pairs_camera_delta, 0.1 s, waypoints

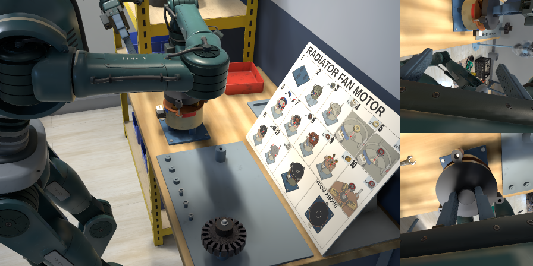R -42 -128 1167, -1 82 58, 27 55 -79, 30. L -206 -257 1291, 40 89 -23, -4 -24 -97, 110. Base. Camera 711, 1 -82 -57

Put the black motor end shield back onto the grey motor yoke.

R: position x=+1 y=+2 z=+2 rotation rx=+0.0 ry=+0.1 rz=-0.2 grip=-19 | L: position x=+0 y=+0 z=+0 | base forward=+0 left=-1 turn_left=+0.0
